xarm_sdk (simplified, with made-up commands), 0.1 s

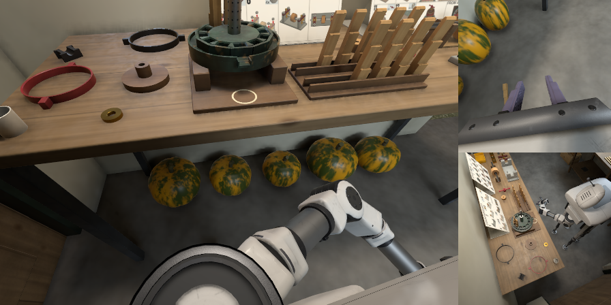R 229 -673 330, 32 -62 -72, -89 -46 1, 44. Base. Camera 245 -21 1098, 63 -17 -76, -26 -96 0
arm.set_servo_cartesian([228.5, -672.6, 329.5, 179.5, -44.2, -62.4])
arm.set_gripper_position(337)
base.move(0.0, 0.0, 0.0)

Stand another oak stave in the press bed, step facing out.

arm.set_servo_cartesian([228.5, -672.7, 309.9, 179.5, -44.2, -62.4])
base.move(0.0, 0.1, 0.0)
